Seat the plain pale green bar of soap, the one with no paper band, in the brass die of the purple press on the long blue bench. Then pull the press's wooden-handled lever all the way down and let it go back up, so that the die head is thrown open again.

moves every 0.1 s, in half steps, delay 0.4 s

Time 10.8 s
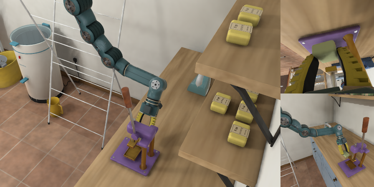C543 R506755461471578444589501455043e466704539

R480518457
R468520435
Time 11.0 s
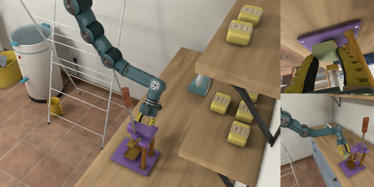C543 R505755460470577443588500453043e466704539

R465518429
R470518442
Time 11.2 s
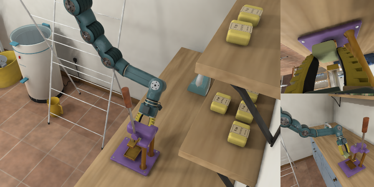C543 R505755460470577443588500453043e466704539

R480516462
R489518482
